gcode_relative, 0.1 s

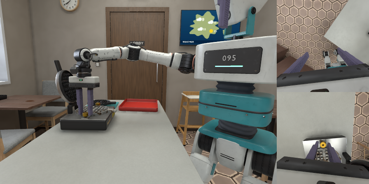R 547 -458 86, 0 0 -100, 55 -84 0, 38. L 475 157 387, 0 0 -100, 0 -100 0, 128. Base. Camera 829 217 290, -67 -73 -15, -74 67 1

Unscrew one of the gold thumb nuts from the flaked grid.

T1 G91 G1 X0.0 Y0.0 Z0.0 A0.0 B0.0 C0.0 S0.3
